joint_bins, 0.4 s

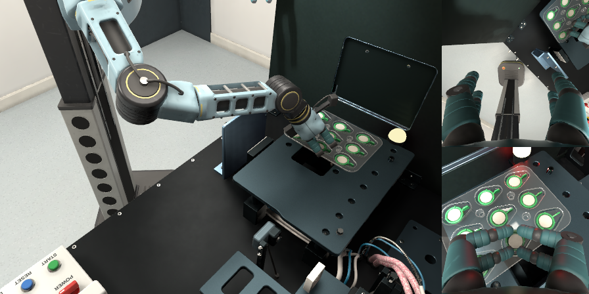R joints 35 54 -48 83 -126 43 -77, 612 -344 152, 60 12 -79, 19 -98 0, 4, tips 19 -10 108, 19 10 108, -19 9 108, -19 -10 108. L joints 102 0 -79 71 -82 104 -17, 453 -64 443, 0 0 -100, 0 -100 0, 112, tips 19 66 131, 19 -66 131, -19 -66 131, -19 66 131. Torso joints 834. Camera 329 -1003 786, 2 72 -70, 100 -3 -1

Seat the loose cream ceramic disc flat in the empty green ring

138 123 126 108 173 128 60 44 128 127 128 128 129 128 128 129 128 128 127 128 128 128 128 128 128 128 128 255 128 128 128 128 128 128 128 128 128 128 128 128 128
